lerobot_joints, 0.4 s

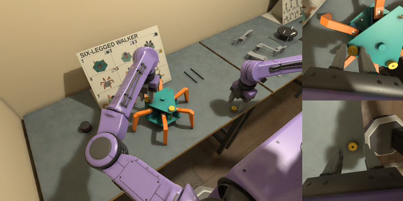R joints 122 80 46 137 -68 -92 -6, 351 -276 44, 0 0 -100, -100 2 0, 50. L joints 83 26 105 83 -53 -127 -129, 553 93 136, 0 0 -100, -75 -66 0, 32. Torso joints 693. Base. Camera 100 361 745, 54 -34 -77, -55 -83 -2
{"right_j1.pos": 121.5, "right_j2.pos": 79.7, "right_j3.pos": 45.9, "right_j4.pos": 136.7, "right_j5.pos": -68.4, "right_j6.pos": -92.2, "right_j7.pos": -5.6, "right_grip.pos": 53, "left_j1.pos": 83.2, "left_j2.pos": 25.7, "left_j3.pos": 105.0, "left_j4.pos": 82.6, "left_j5.pos": -53.0, "left_j6.pos": -126.6, "left_j7.pos": -128.8, "left_grip.pos": 34, "t1.pos": 693.5, "forward.pos": 0.0, "left.pos": 0.0, "turn_left.pos": 0.0}

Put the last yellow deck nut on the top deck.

{"right_j1.pos": 117.9, "right_j2.pos": 77.8, "right_j3.pos": 43.6, "right_j4.pos": 135.3, "right_j5.pos": -74.8, "right_j6.pos": -86.3, "right_j7.pos": -4.1, "right_grip.pos": 53, "left_j1.pos": 87.5, "left_j2.pos": 25.4, "left_j3.pos": 104.0, "left_j4.pos": 81.5, "left_j5.pos": -48.0, "left_j6.pos": -128.8, "left_j7.pos": -127.4, "left_grip.pos": 34, "t1.pos": 693.4, "forward.pos": -0.1, "left.pos": 0.0, "turn_left.pos": 0.0}
